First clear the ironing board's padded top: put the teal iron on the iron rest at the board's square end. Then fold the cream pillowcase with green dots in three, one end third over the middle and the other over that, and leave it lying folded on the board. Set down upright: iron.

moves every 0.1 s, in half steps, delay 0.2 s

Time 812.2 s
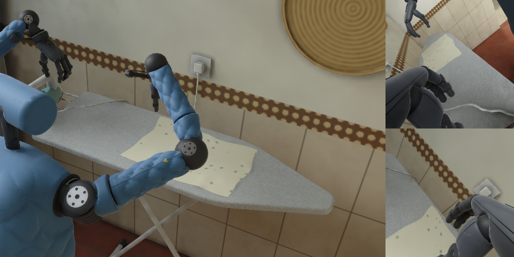C534 R493705599504600502512497599058t517509624i527583625m506584625r484584621e519692511 L394714646500600500409500542048t517485623i526421625m506421624r484420621e322708621

R499532541504466495500t499500500m500495500 L585516438e541504504
R500534543504468495500 L585524441
R499532541504468495500t500498500m500499500 L583526440
R499534541502466494500 L582528439
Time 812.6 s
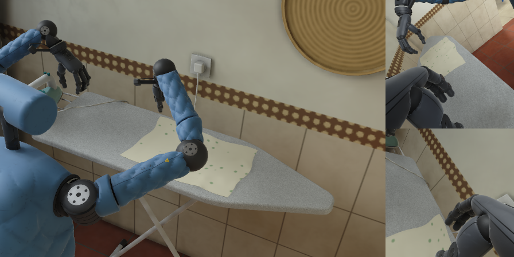C534 R493713609507600505486496599048t517515623i526579625m506580624r485579621e520698516 L413718633500600500409500542048t517485623i526421625m506421624r485421621e330708622

R500534540502466494500e490518536 L583526440
R499534541504466495500 L583526440
R500534543504466495500 L581528440e565502492
R500534543502466494500 L582528441e566502488
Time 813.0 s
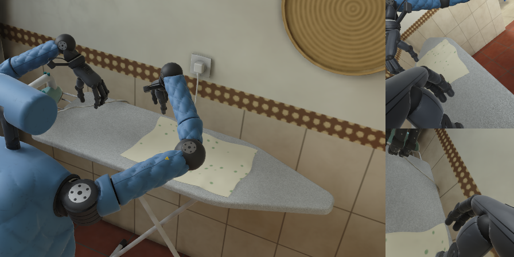C534 R494721618509599509461495592048t517514623i526579625m506579624r485579621e519702522 L431724620500600500409500542048t517485623i526421625m506421624r485421621e342710622

R499534541502466494500 L583526440e571504485
R500534540502466494500 L583528440e575506480
R500534540502468494500 L582528441e576508476
R499532541504468495500 L581526440e576504470
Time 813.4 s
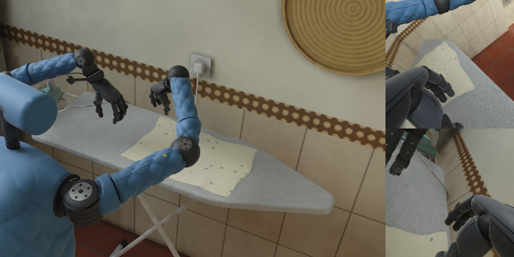C534 R494730628510599513439495579048t517514623i526579625m506579624r485579621e515707531 L450731607500600500409500542048t517485623i526421625m506421624r485421621e356710619

R497536540504468495500 L578530440
R498544530502474494500 L565538453
R499552520501482496500 L544548467e537508482
R498546509 L519544484e511496494
